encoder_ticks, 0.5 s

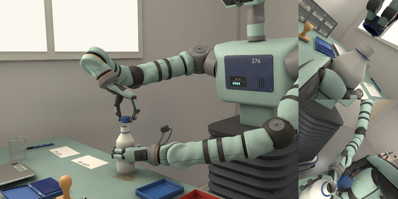R joints 72 44 -38 69 149 -126 -34, 538 -174 179, 1 0 -100, -46 89 0, 24, tips 12 20 104, 20 54 105, 5 57 105. L joints 57 5 -63 57 -137 -9 -82, 531 -220 69, -12 -99 -6, -99 12 4, 31, tips 18 -14 102, 18 -61 102, 4 -55 101. Torso joints 230. Camera 1099 522 365, -68 -72 -14, -72 69 -2
2864,2550,1617,2834,3738,620,1665,24,12,20,104,20,54,105,5,57,105,2701,2101,1336,2693,493,1945,1109,31,18,-14,102,18,-61,102,4,-55,101,230

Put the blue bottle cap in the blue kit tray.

2827,2563,1646,2946,3568,824,1817,9,15,40,98,19,46,103,5,46,102,2677,2194,1339,2803,500,1967,1110,81,12,11,103,18,-90,104,4,-89,105,230
